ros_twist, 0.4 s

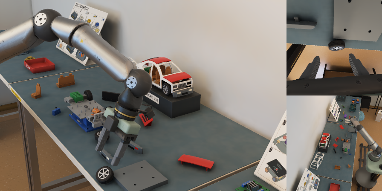R 348 -503 84, -42 7 -90, 10 -99 -12, 68. Base. Camera -83 -1351 671, 50 77 -39, 84 -54 0

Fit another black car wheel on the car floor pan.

twist: {linear: {x: -0.006, y: -0.009, z: -0.002}, angular: {x: 0.00, y: -0.02, z: 0.00}}
gripper: {position: 0.068}
cmd_vel: {linear: {x: 0.000, y: 0.000}, angular: {z: 0.000}}
